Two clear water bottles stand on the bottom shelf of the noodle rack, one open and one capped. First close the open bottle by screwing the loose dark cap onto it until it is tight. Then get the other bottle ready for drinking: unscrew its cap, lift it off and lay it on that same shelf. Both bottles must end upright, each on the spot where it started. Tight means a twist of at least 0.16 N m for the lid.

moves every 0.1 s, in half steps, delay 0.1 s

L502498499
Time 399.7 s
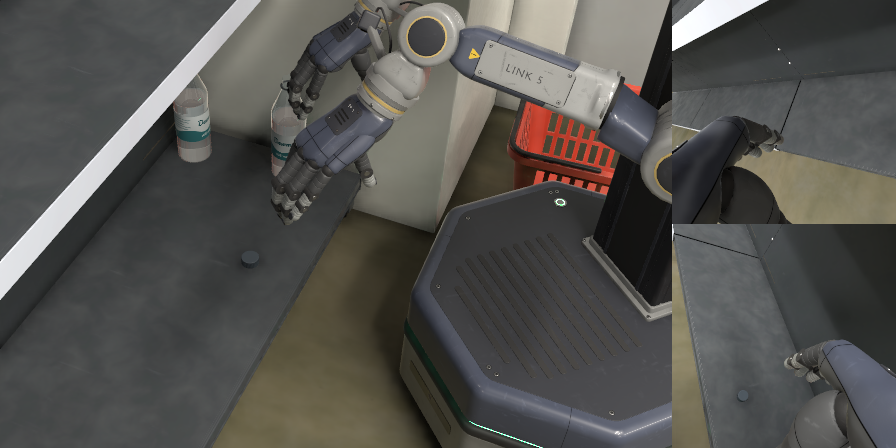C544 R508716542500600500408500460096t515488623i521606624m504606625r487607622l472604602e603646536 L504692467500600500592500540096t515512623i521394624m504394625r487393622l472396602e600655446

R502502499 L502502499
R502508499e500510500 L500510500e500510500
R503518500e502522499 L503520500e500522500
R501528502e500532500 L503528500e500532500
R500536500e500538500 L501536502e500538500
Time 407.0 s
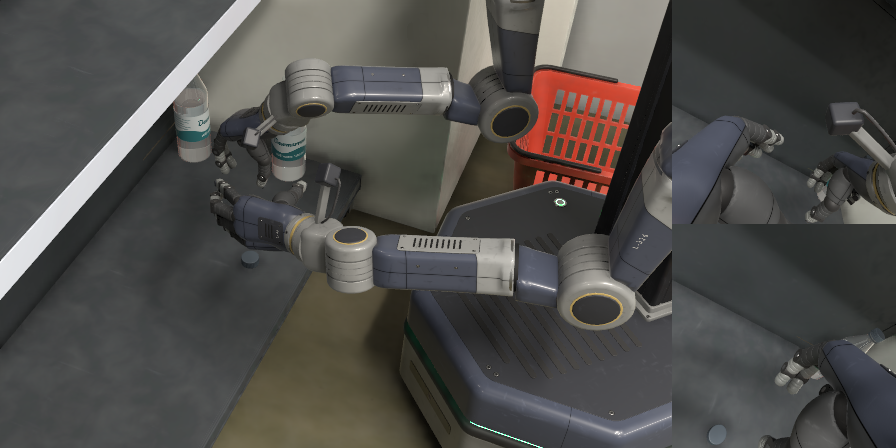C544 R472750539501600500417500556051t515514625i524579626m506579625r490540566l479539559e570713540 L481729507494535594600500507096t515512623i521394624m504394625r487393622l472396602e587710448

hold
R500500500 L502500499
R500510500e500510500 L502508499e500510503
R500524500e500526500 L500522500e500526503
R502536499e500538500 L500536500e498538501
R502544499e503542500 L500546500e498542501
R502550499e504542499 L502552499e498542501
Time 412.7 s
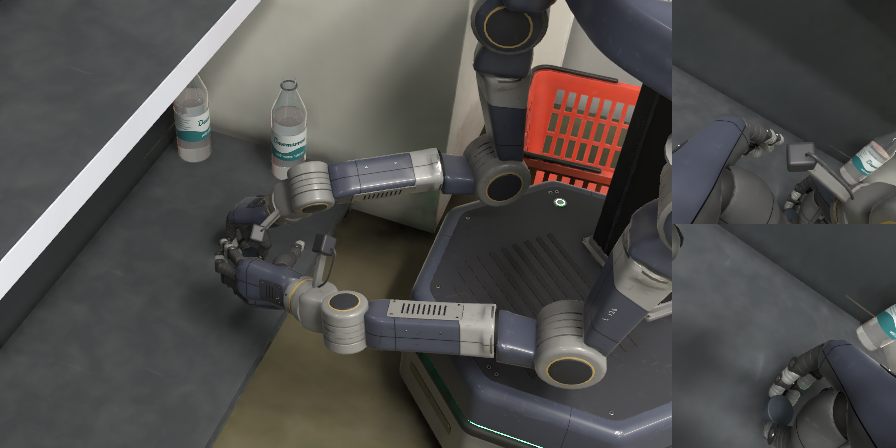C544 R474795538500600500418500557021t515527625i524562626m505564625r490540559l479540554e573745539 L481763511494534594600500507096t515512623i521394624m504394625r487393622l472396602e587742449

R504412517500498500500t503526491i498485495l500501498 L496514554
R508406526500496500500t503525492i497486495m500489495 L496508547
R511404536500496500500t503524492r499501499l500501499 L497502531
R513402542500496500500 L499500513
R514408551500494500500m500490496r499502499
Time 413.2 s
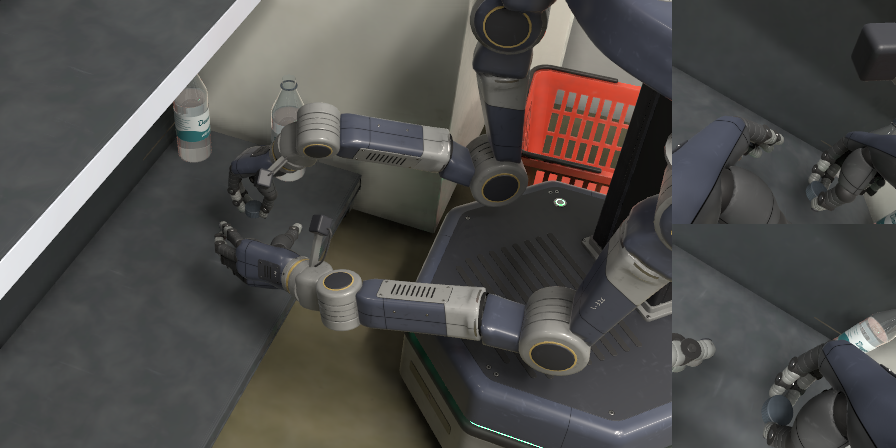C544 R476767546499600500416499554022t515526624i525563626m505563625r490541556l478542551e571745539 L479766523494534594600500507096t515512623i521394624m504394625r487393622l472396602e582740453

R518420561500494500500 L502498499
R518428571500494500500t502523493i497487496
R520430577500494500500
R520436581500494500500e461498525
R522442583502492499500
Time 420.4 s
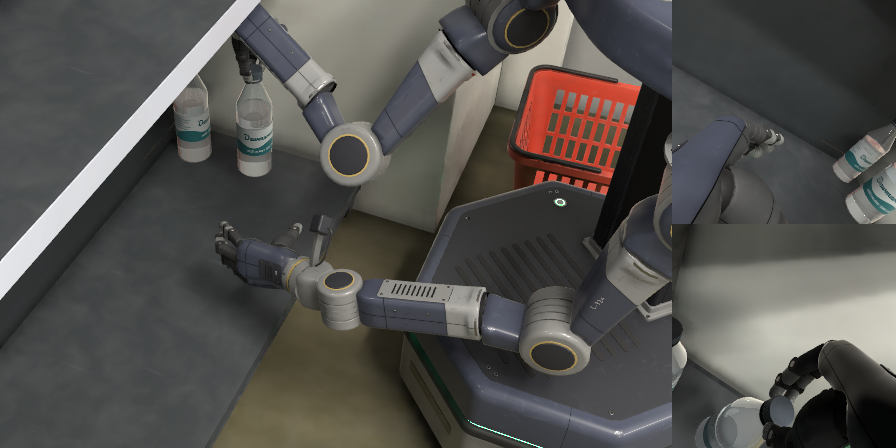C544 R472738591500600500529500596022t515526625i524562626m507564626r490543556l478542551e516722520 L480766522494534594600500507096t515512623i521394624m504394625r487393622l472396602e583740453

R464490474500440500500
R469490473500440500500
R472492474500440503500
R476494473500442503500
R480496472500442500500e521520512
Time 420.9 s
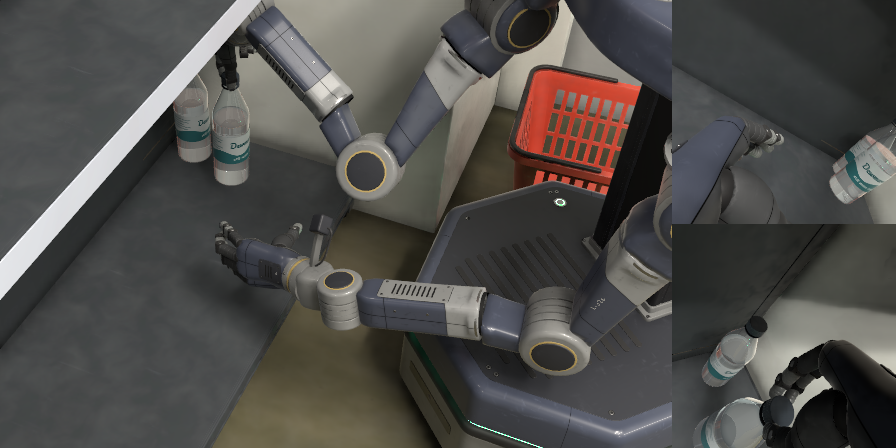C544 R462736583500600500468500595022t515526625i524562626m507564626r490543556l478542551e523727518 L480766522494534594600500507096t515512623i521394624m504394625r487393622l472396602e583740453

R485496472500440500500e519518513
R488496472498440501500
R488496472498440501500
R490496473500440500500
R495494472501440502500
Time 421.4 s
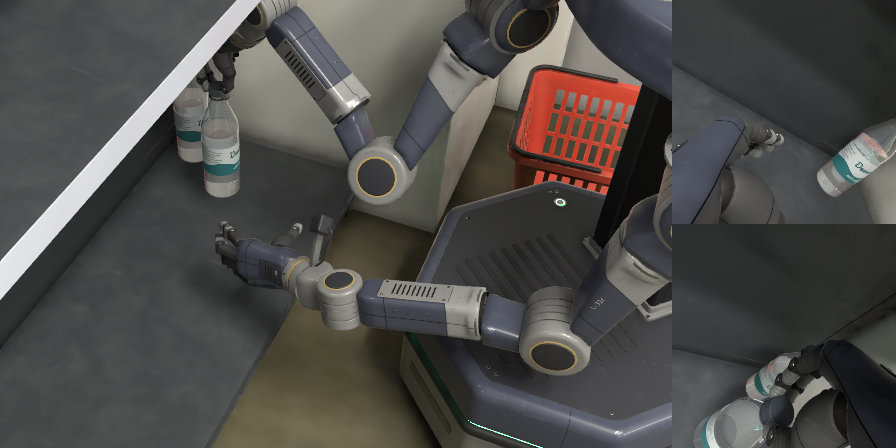C544 R458737576500600500425500566022t515526625i524562626m507564626r490543556l478542551e526731521 L480766522494534594600500507096t515512623i521394624m504394625r487393622l472396602e583740453

R499494471500442503500
R501496470498442501500
R503498469500440500500m499490496
R504498468500440500500
R507498468500440500500
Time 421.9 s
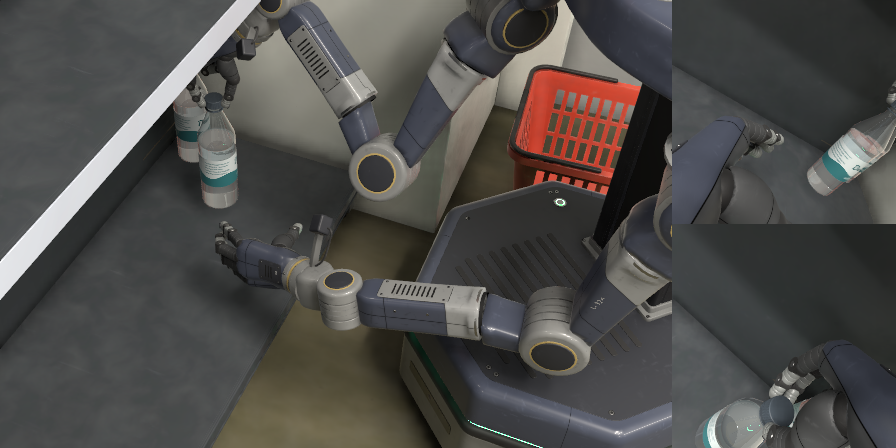C544 R458737567500600500400499510022t515526625i524562626m506564626r490543556l478542551e527733526 L480766522494534594600500507096t515512623i521394624m504394625r487393622l472396602e583740453

R510498469500440500500
R513500466497440500500
R516500467497440500500
R519498467500440500500e487492509
R519498467500442500500
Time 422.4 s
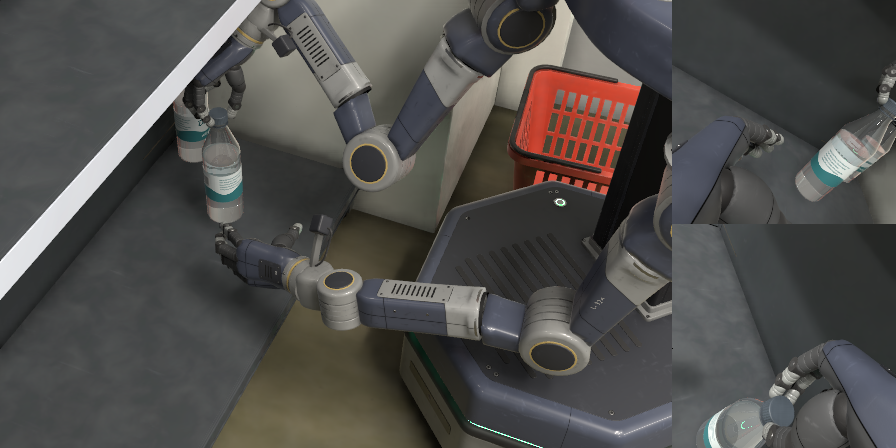C544 R461738559500600500409500459022t515526625i524562626m506564626r490543556l478542551e525732530 L480766522494534594600500507096t515512623i521394624m504394625r487393622l472396602e583740453

R519498472500450500500
R517498478500460500500e507508534
R516496481500466500500e524522569
R519498482499466498500e535524585
R522500479497462500500e535514588
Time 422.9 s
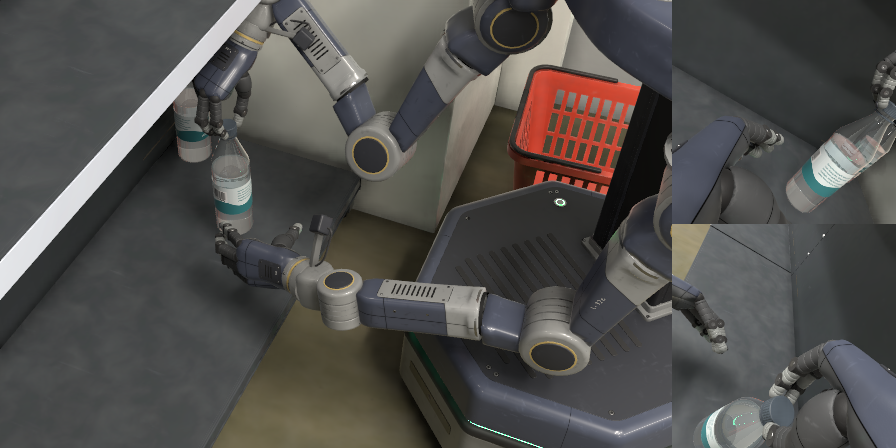C544 R465738553500600501434500425022t515526625i524562626m506564626r490543556l478542551e526733538 L480766522494534594600500507096t515512623i521394624m504394625r487393622l472396602e583740453

R525500477497458500500e532506583
R529500475500454500500e526498579 L500502507
R532500473500448500500e521490575 L499506520
R532500473497446500500e517484569 L497510534
R532500475497452500500e510482559 L497512548
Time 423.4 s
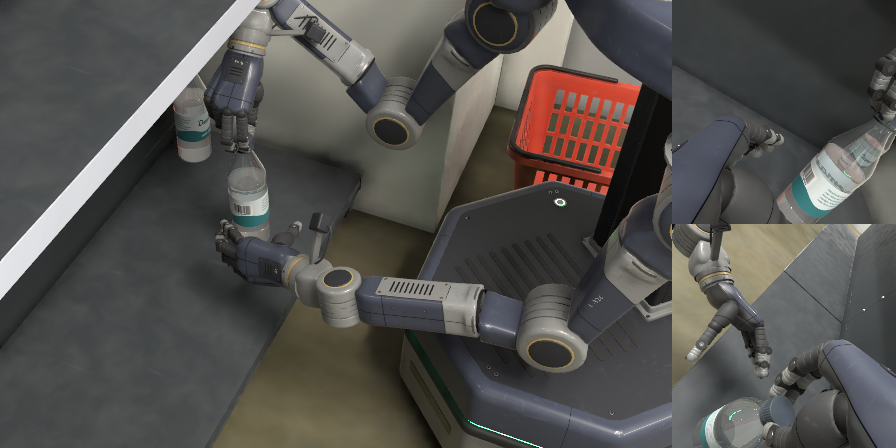C544 R474739545500600500478500402022t515526625i524562626m506564626r490543556l478542551e535734564 L479768527494534594600500507096t515512623i521394624m504394625r487393622l472396602e581739455

R528500480500460500500e506484547 L498512556
R523498484500470500500e504486534 L497510558
R516496488499482498500e502490520 L495508552
Re501494509 L498506538
L498504526
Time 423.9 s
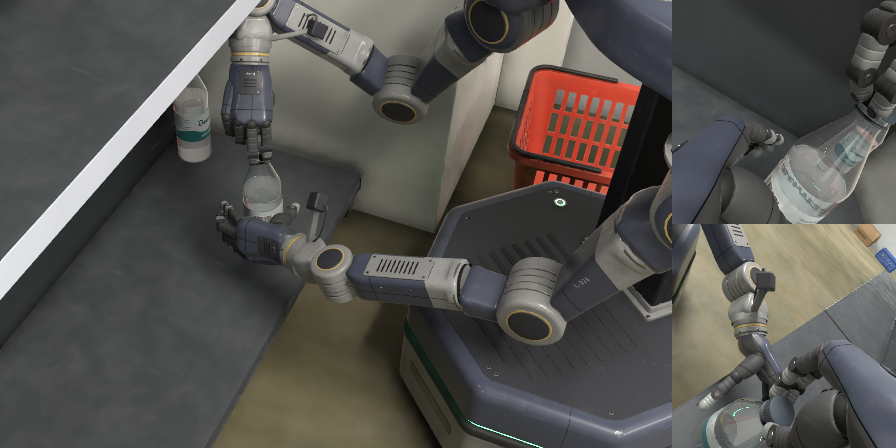C544 R479740541501600500502500400022t515526625i524562626m506564626r490543556l478542551e537731571 L478771540494534594600500507096t515512623i521394624m504394625r487393622l472396602e576735462

R500494500498500501500 L500500517
L501498512
R502496499
hold
L500498500
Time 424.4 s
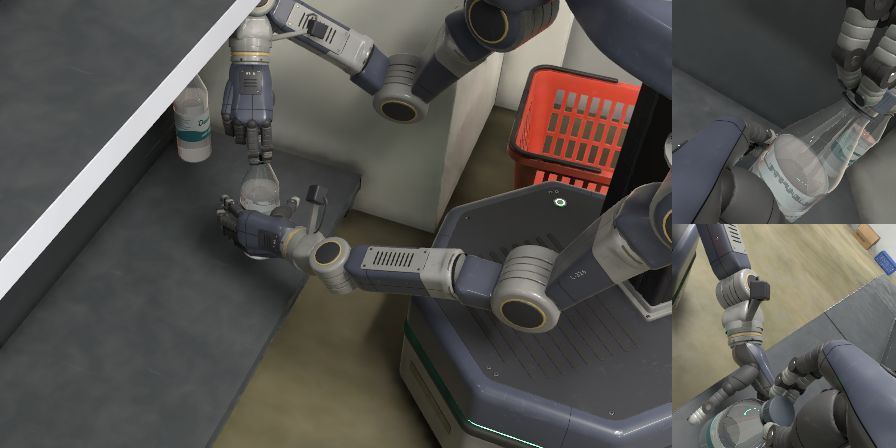C544 R479740541501600499502499400022t515526625i524562626m506564625r490543556l478542551e537731571 L478771543494534594600500507096t515512623i521394624m504394625r487393622l472396602e574733465

hold
hold
hold
R500494500501498502500 L502496499500498500500t500496501i500505501m500505500r500505500l500503502
Re498494511
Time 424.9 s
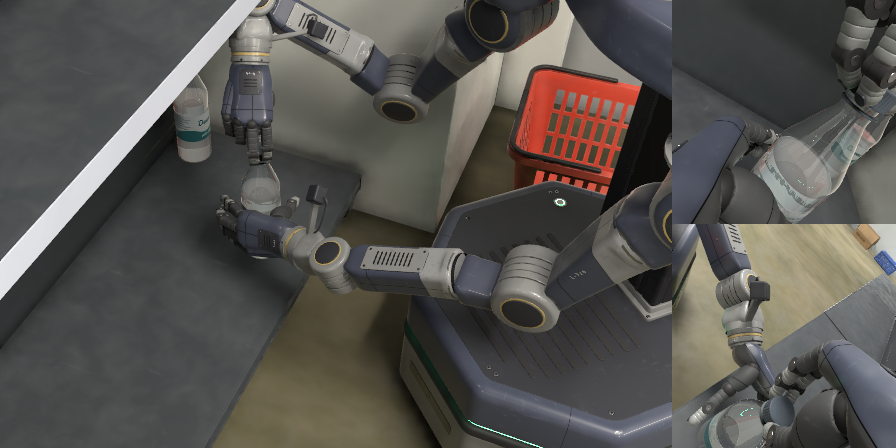C544 R479740541500600499502499400022t515526625i524562626m506564625r490543556l478542551e537731571 L478771543493534594600500508096t515511623i521395625m504395625r487394622l472396602e575733465

R502494499502498499500 Li500506501m500505500r500505500l500503502
L502500499500502500500t500493500i500506500m500505500r500505500l500504502
Lt500494500m500505500r500505500
Lt500494500i500504500m500505500r500505500l500503502
Lt500495500i500505500m500505500r500505500
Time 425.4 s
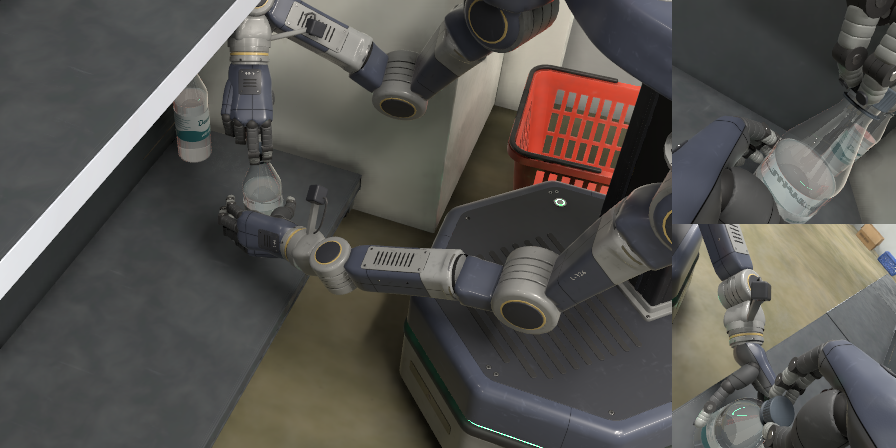C544 R479740541501600500503500400022t515526625i524562626m506564625r490543556l478542551e536730573 L478771543494534594600500507084t515503624i521405625m504402625r488402622l472402605e575733465

Lt500494500i500505500m500505500r500505500l500502501
Lt500494500i500505500m500505500r500505500l501505502
Lt500494500i500505500m500505500r500505500l500505502
Lt500494500i500505500m500505500r500505500
Lt500499500i500505500m500505500r500505500l500504501
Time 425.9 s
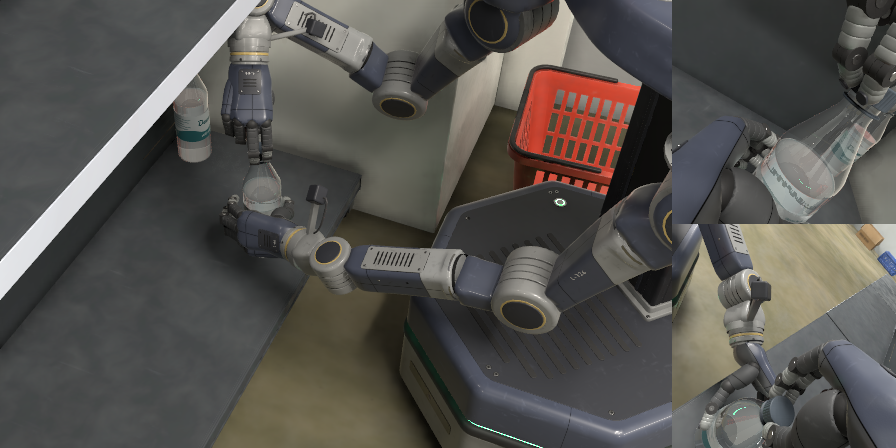C544 R479740541501600500503500400022t515526625i524562626m506564625r490543556l478542551e536730573 L478771543494534594600500507069t515495624i521412625m504410625r488410622l472408608e575733465

Li500505500m500505500r500505500l500507501
R500496500500506500500e508498511 Li500505500m500505500r500505500
R500496500500520500500e519498521 Li500505500m500505500r500505500l500506500
R500496500500534503500e533502523 Li500505500m500505500r500505500l500505500
R500496497498552501500e544512511 Li500505500m500505500r500505500l500505500
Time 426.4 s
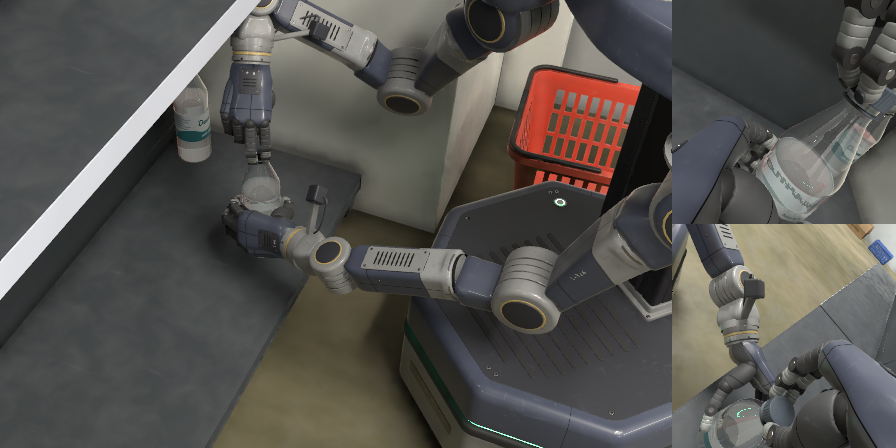C544 R479740541500600500489500401022t515526625i524562626m506564625r490543556l478542551e540730576 L478771543494534594600500507061t515495624i521420625m504418625r488418622l472418609e575733465

R502496496500564500500 Li500499500m500505500r500505500l500505500
R502496496500570500500 Li500498500m500505500r500505500l500505500
R500496497500572500500 Lm500505500r500505500l500505500
R500496500500572500500 Lm500505500r500499500l500505500
R500496500501572502500 Lm500505500r500498500l500505500
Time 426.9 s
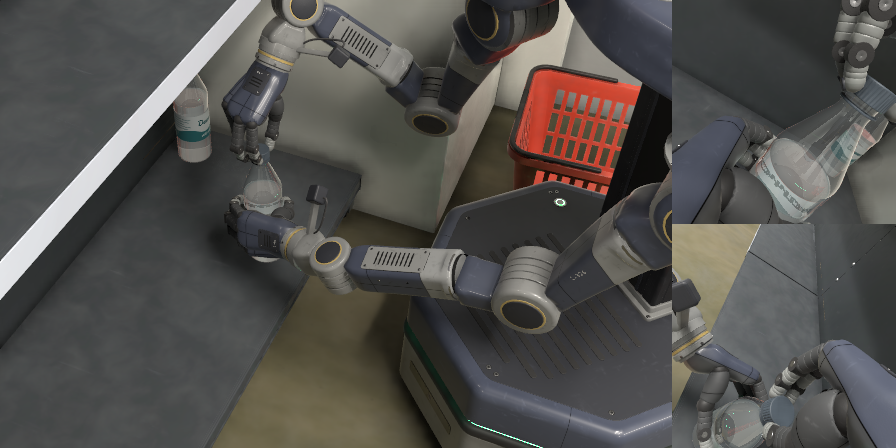C544 R479740541500600499436500423022t515526625i524562626m506564626r490543556l478542551e550736570 L478771543494534594600500507058t515496624i521420625m504425625r488424622l472424609e575733465

R499496498501572502500e530522459 Lm500505500l500501500
R499496498500572500500 Lt500489500i500504499m500502499r500501500
R499496498500570500500 Lt501480499i500508499m500503498
R499496498502570499500m500489495 Lt501474498i500511499m500505498r500503500l501501500
R500496500502572499500 L500498500t501478498m500508497r500503499
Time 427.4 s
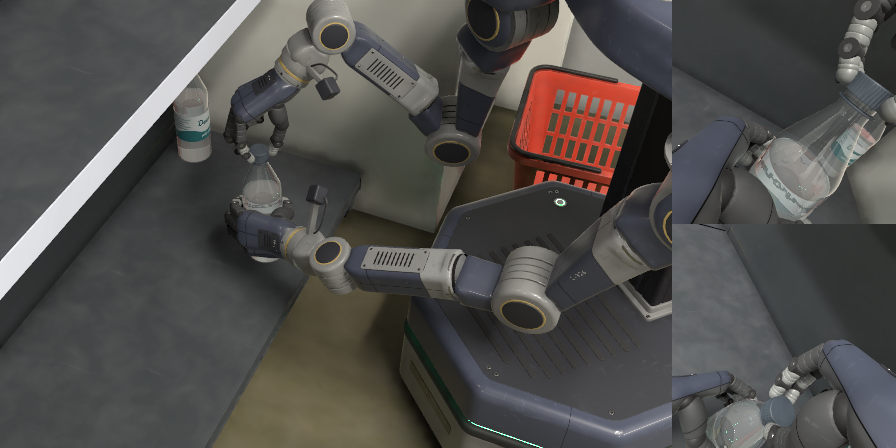C544 R478740541500600499402500481022t514526625i524562625m506564626r490543556l478542551e557742559 L478771543494534594600500507052t515491624i521425625m504425626r488422622l472425609e575733465

R500496500501572502500 Lt502477498i500509499m500512497r500504499
R500496500501572502500 Ll500503500
R500496500500570500500
R501496502500560500500
R501494502501544502500
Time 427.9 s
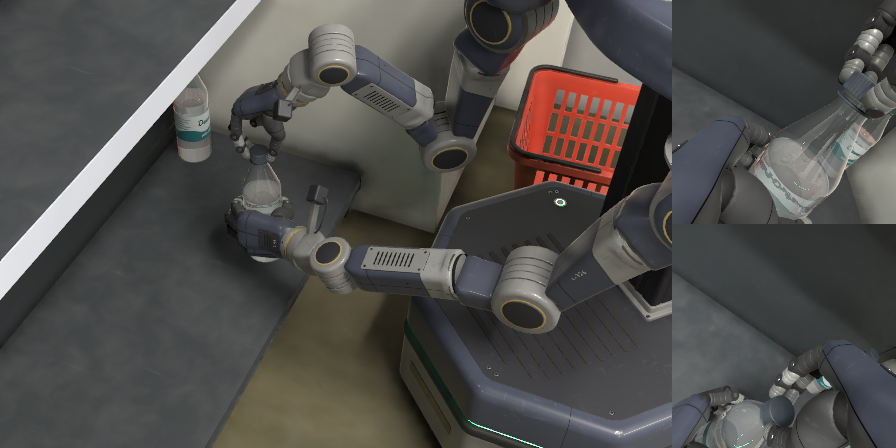C544 R478740541500600499411500546022t514526625i524562626m507564626r490543556l478542551e553742555 L478771543494534594600500507050t515491624i521427625m504426626r488423621l472425609e575733465

R500494500503524500500
R500496500
hold
hold
Rt505527491i497485494m499487494 L502498499502498499500t502472496i499510498m500512497l500503500
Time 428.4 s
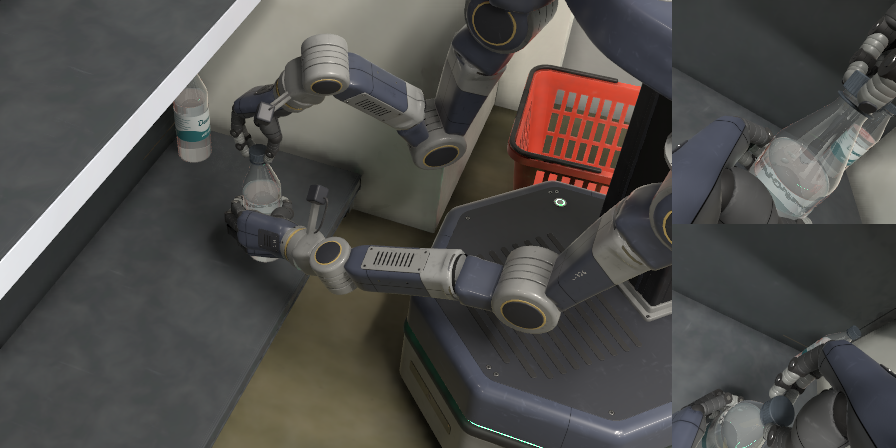C544 R478740541500600500419499559022t515526625i524562626m507564626r490543556l478542551e549741555 L478771543493534594600500507050t515491624i521427625m504426626r488423621l472425609e575733465

R502496499500502500500t506536485i496480491m499482491 Lt503461492i499515497m500515496r500505500l501504500
R503496500500514500500t506538485i496479491m499481491 Lt503460491i499516496m500516495
R501494502501524502500 L500498500499502498500t503459490i500517496m500517495
R503494500501526502500 Lr501506499
R500494500500524503500e489502474 Lm501517495
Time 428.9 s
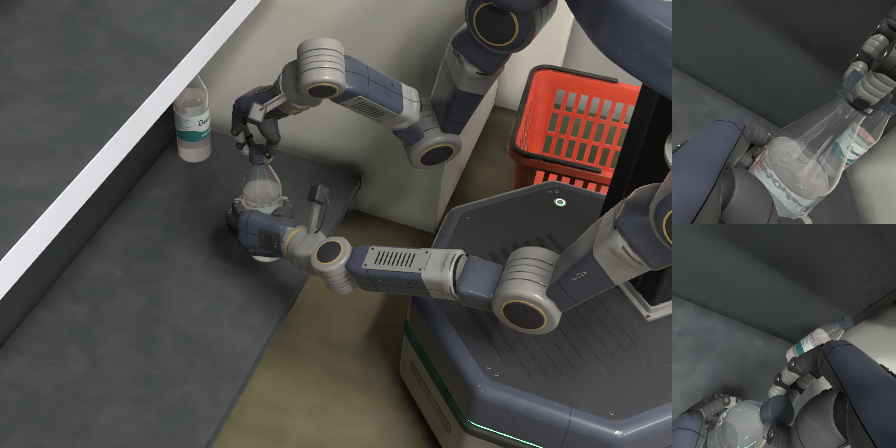C544 R478740541500600500427499568021t515527625i525561625m507564625r490543556l478542551e547741555 L478771543494535594600500507049t516490624i521427625m504426626r487423622l472425609e575733465

R500494500498524501500e501512438
R502496499500524500500e505512421
R503498500503524500500e505508423
R503496500503526500500e503504427
R503496500500530500500e499498430
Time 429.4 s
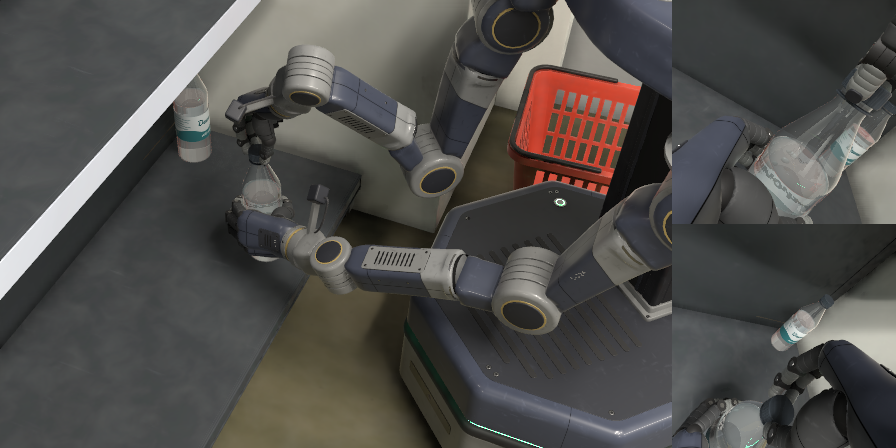C544 R478740541500600500444500583021t515527625i525561625m507564625r490543556l478542551e546742540 L478771543494535594600500507049t516490624i521427625m504426626r488423622l472425609e575733465

R503496500500532500500e498494435
R503496500501530502500e497490441
R503496500501530502500e495490445
R502496499500530500500e492486447
R502496499500530500500e491484450
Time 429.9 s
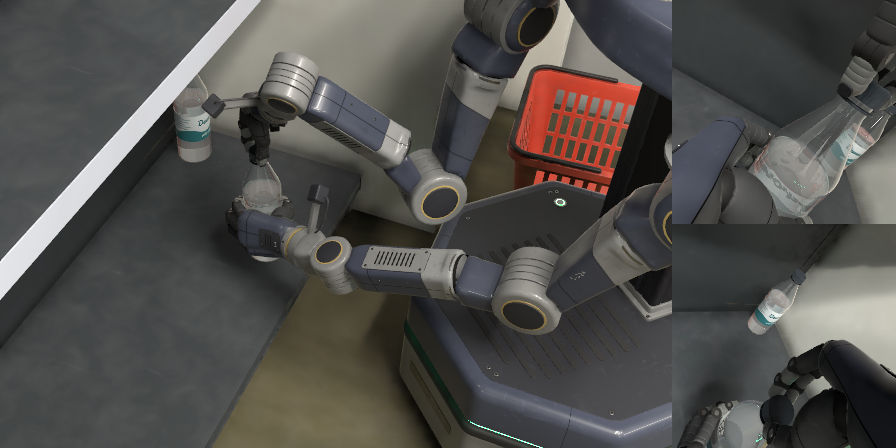C544 R478740541499600500470500595021t516526625i525561625m507563625r490543556l478542551e545740523 L478771543494535594600501507049t516490624i521427625m504426626r488423622l472425609e575733465

R503496500503530500500e491482453 Lt501460491r500506499
R503496500502530499500e488482455
R502496499500530500500e486478456
R502496499501532502500t506538484i495478491e487476458
R503496500501530502500e487476460
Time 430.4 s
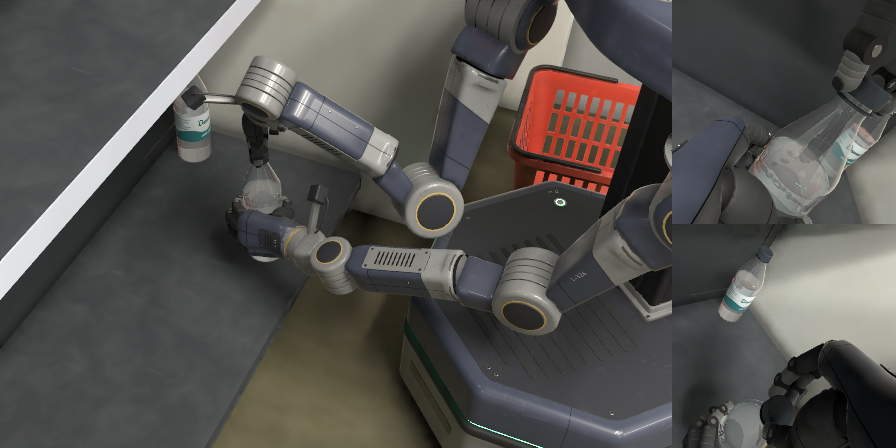C544 R478740541500600500498500600021t516526625i526561625m507563625r490543556l478542551e542735510 L478771543494535594600500507049t516490624i521427625m504426626r488423622l472425609e575734465

R503496500500530500500e486474463
R502496499500530500500e483472465
R502496499500530500500e481470467
R503496500500530500500e481470467
R503494500500530500500e481468469
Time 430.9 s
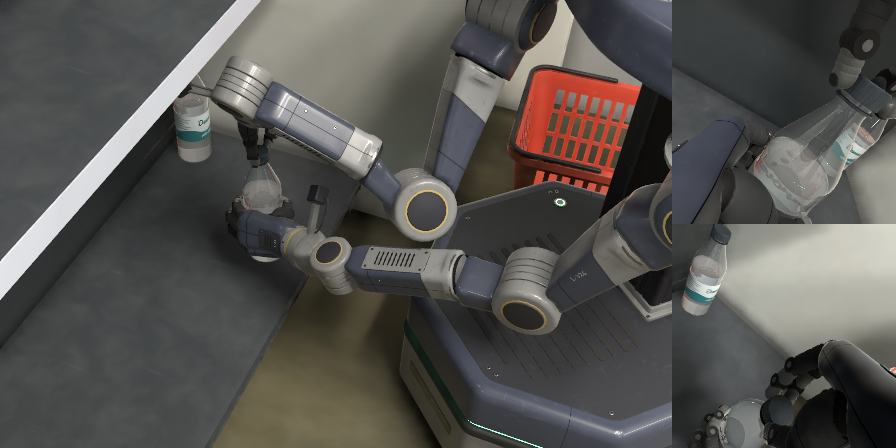C544 R478740541500600500527500596020t514526625i529558625m507563625r490543556l478542551e538728500 L478771543494534594600500506049t515490624i521427625m504426626r488423622l472425609e575733465

R503494500500530500500t509539483i491481491e480466472
R503496500501532502500e479464473
R502496499501530502500e478466476
R502496499500518500500t513540483i499481491
R502496499500508500500
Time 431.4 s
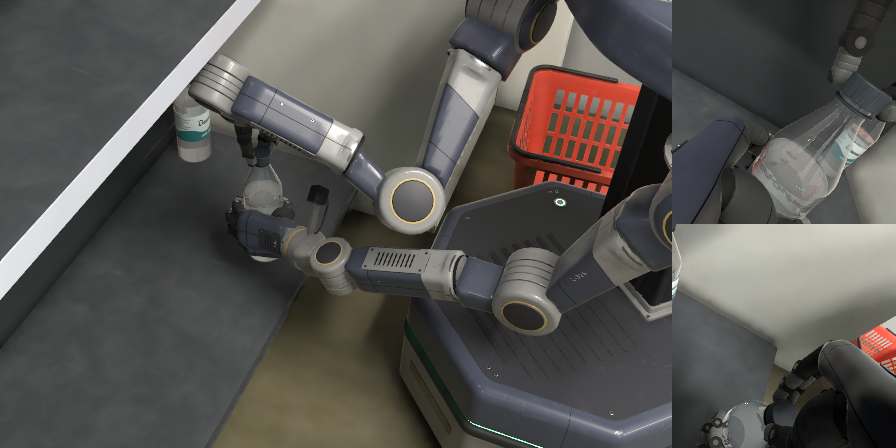C544 R478740541500600501551500586021t513525625i519560625m506563625r490543556l478542551e533719492 L478771543494534594600501506049t514490624i522428625m505426626r488423622l472424609e575734465

Lt505459491
hold
R503496500500502500500t508539483i498482493
R503496500500512500500e490482490
R503496500500522500500e483468483
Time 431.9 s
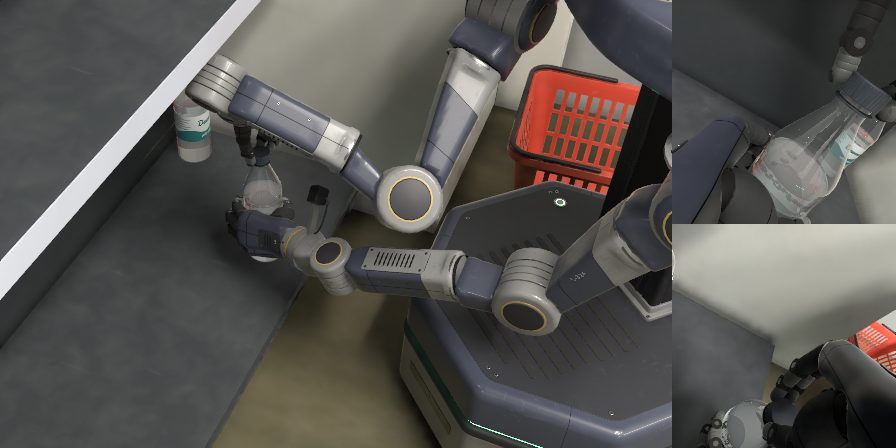C544 R478740541500600501554499584021t515526625i522559625m507563625r490543556l478542551e532718492 L478771543494534594600501506049t515490624i522428625m505426626r488423622l472425609e575734465

R502494499500518500500
hold
hold
R503496498500512500500e491484494
R503496498500522500500t511539483i498483492m498481490e485472489
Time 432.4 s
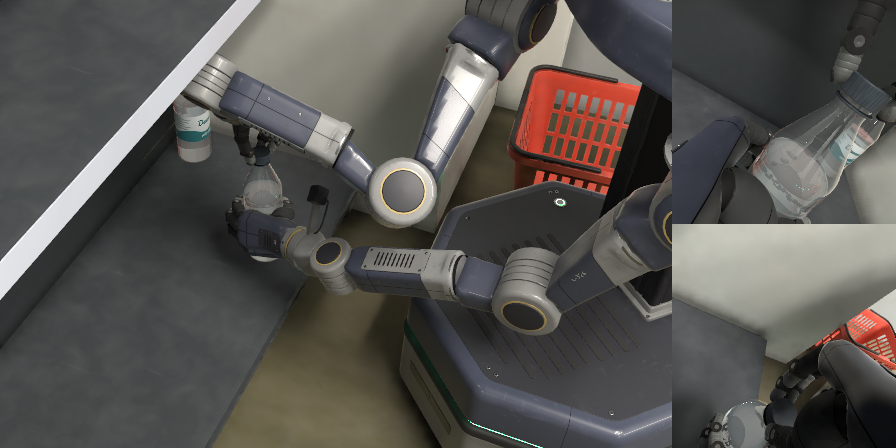C544 R478740541500600501562499578020t513526625i522559625m507564625r490543556l478542551e530714490 L478771543494534594600501506049t515490624i522428625m505426626r488423622l472425609e575734465

R503496500500516500500
hold
hold
Lt506459490m500517494
hold
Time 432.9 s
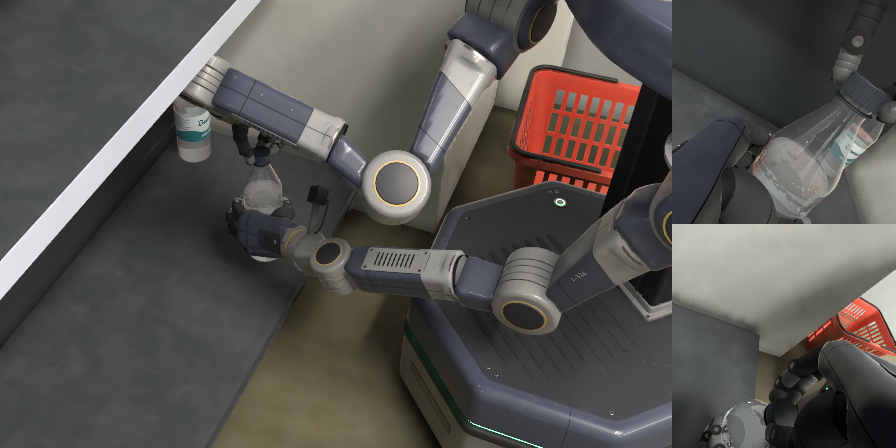C544 R478740541501600501568499573020t512526625i524557624m504564625r490543556l478542551e528710489 L478771543494534594600501506049t515490624i522428625m505426626r488423622l472425609e575733465

R502496499501488502500t513539483e511494488
R502496499500474500500e522490475
R502494496500468500500e526490474
R502494496500470500500e525492477
R502496499500482500500t507539483m501482492
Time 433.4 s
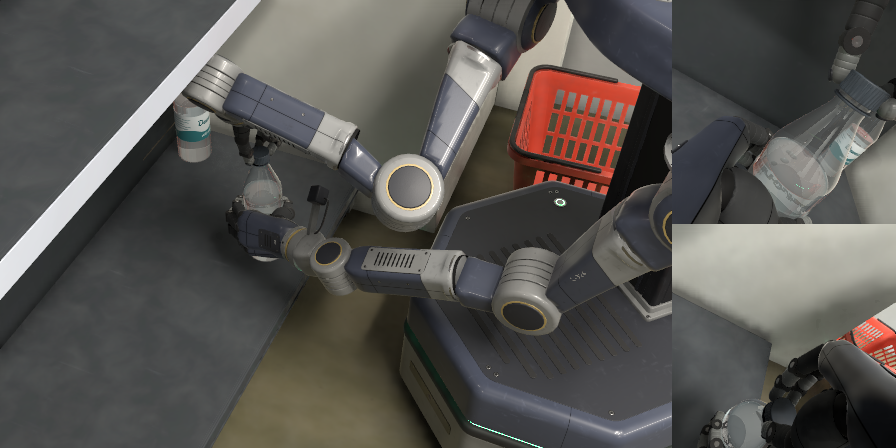C544 R478740541500600501553499585020t518526625i524559625m504563624r490543556l478542551e531709485 L478771543494534594600501506048t516490624i522428625m504426626r488423622l472425609e575734465

R503496500500494500500
hold
hold
R502496499501500502500t503536485i497483493m500484492e503490493 Lt503469495i499513497m500513496r500505499l500503500
R502494499501498502500t502532488i497485494m501486494e502484489 Lt501489499i499504499m500505499r500502500l500501500
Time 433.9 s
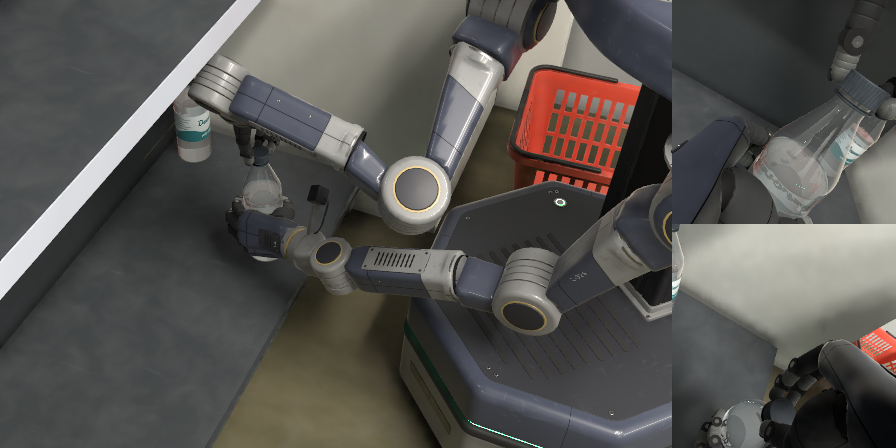C544 R478740541500600501548499588020t519526625i524559625m505562625r490543556l478542551e534708483 L478771543494534594600501506049t516490624i521428625m504426626r488423622l472425609e575733465

Rt501530489i497486494m501487494e499482488 Lt500501500i500499500m500499500r500499500l500499500
R503494500500502500500t501528490i496487495m501488495 Lt500502500i500498500m500498500r500497500l500497500
R500494500t501527491i497488495m499489495 Lt500502500i500497500m500496500r500496500l500496500
Rt501525492i497488496 L502500496t501503500i500496500m500496500r500495500l500495500
Rt500523493i498489496m499490495 L503496476t500508500i500485500m500486499r500489500l500487499
